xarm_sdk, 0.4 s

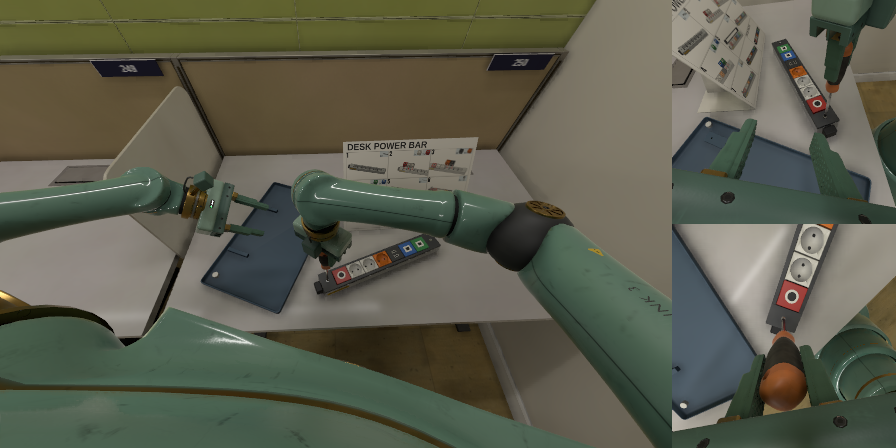R 344 112 954, 2 0 -100, -32 -95 0, 33. L 374 278 999, 34 -75 -57, -94 -19 -30, 55. Base. Head 16 54. Camera 116 20 1425, 56 16 -81, 27 -96 0
right.set_servo_cartesian([344.2, 111.7, 953.8, -179.8, -1.0, -18.6])
right.set_gripper_position(253)
left.set_servo_cartesian([373.9, 278.4, 998.7, -152.6, -49.9, -99.9])
left.set_gripper_position(423)
base.move(0.0, 0.0, 0.0)
head.move(15.8, 54.4)

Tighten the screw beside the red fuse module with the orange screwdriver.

right.set_servo_cartesian([344.7, 111.3, 958.6, -180.6, -0.6, 18.0])
right.set_gripper_position(176)
left.set_servo_cartesian([374.0, 278.3, 998.7, -152.6, -49.9, -100.0])
